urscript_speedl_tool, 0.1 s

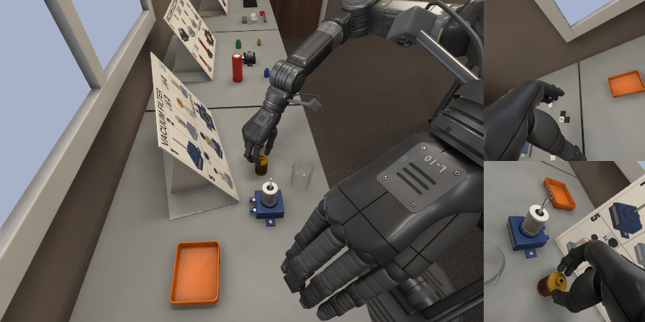R 41 537 504, 0 100 0, -71 0 -70, 29, tips 15 25 125, 24 69 126, 6 69 125, -10 40 66, -22 39 59. L 95 257 112, 0 100 0, 91 0 42, 96, tips 15 12 123, 21 -106 124, 4 -106 125, -13 -107 122, -28 -104 102. Camera 1457, -2 74 67, 100 3 0

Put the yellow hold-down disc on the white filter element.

speedl(in_tool([0.000, 0.000, 0.000, 0.00, 0.00, 0.00]), a=5) # right
rq_move(199) # right
set_thumb([0.000, 0.040, -0.020]) # right
set_index([0.000, -0.020, -0.010]) # right
set_middle([0.000, -0.020, -0.010]) # right
set_ring([0.000, 0.000, -0.011]) # right
set_little([0.007, 0.000, -0.011]) # right
speedl(in_tool([0.000, 0.000, 0.000, 0.00, 0.00, 0.00]), a=5) # left
rq_move(0) # left
set_thumb([0.000, 0.000, 0.000]) # left
set_index([0.000, 0.000, 0.000]) # left
set_middle([0.000, 0.000, 0.000]) # left
set_ring([0.000, 0.000, 0.000]) # left
set_little([0.000, 0.000, 0.000]) # left
